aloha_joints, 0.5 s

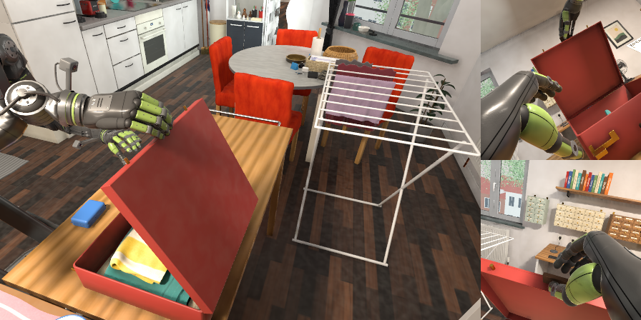R joints 75 57 -58 100 33 -48 77, 657 -273 429, 66 32 -67, 75 -33 58, 21, tips 15 29 125, 21 65 126, 4 65 126, -12 65 122, -28 67 109. L joints 4 20 -30 105 -64 12 85, 473 -6 152, 62 -62 -48, -33 34 -88, 91, tips 15 6 124, 21 -100 126, 4 -99 126, -12 -100 122, -28 -99 105. Torso joints 456. Base. Camera 782 -809 724, 6 81 -59, 100 -6 3
[0.067, 0.346, -0.524, 1.826, -1.123, 0.212, 1.486, 0.95, 0.015, 0.006, 0.124, 0.021, -0.100, 0.126, 0.004, -0.099, 0.126, -0.012, -0.100, 0.122, -0.028, -0.099, 0.105, 1.305, 0.994, -1.012, 1.749, 0.568, -0.831, 1.348, 0.21, 0.015, 0.029, 0.125, 0.021, 0.065, 0.126, 0.004, 0.065, 0.126, -0.012, 0.065, 0.122, -0.028, 0.067, 0.109, 0.456, 0.000, 0.000, 0.000]

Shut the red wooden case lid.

[0.068, 0.345, -0.523, 1.825, -1.122, 0.213, 1.486, 0.94, 0.015, 0.006, 0.124, 0.021, -0.099, 0.125, 0.004, -0.099, 0.125, -0.012, -0.100, 0.122, -0.028, -0.099, 0.105, 1.061, 1.120, -0.966, 2.056, 0.218, -0.838, 1.566, 0.21, 0.015, 0.029, 0.124, 0.021, 0.065, 0.126, 0.004, 0.065, 0.126, -0.012, 0.065, 0.122, -0.028, 0.067, 0.109, 0.456, 0.000, 0.000, 0.000]
